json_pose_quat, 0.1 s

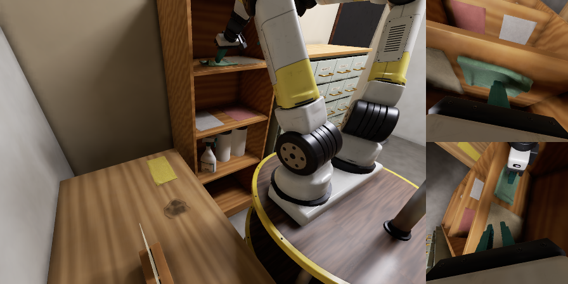R 664 -190 1273, 54 39 -75, 61 43 67, 20. L 740 26 1206, 67 0 -75, -1 100 0, 0. Camera -147 581 1363, 73 -44 -53, -51 -86 1
{"right": {"position": [0.664, -0.190, 1.273], "rotation": [0.162, 0.432, 0.829, 0.317], "gripper": 0.020}, "left": {"position": [0.740, 0.026, 1.206], "rotation": [0.356, -0.003, 0.934, 0.001], "gripper": 0.000}}

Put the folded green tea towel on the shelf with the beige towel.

{"right": {"position": [0.664, -0.189, 1.273]}, "left": {"position": [0.740, 0.025, 1.204]}}
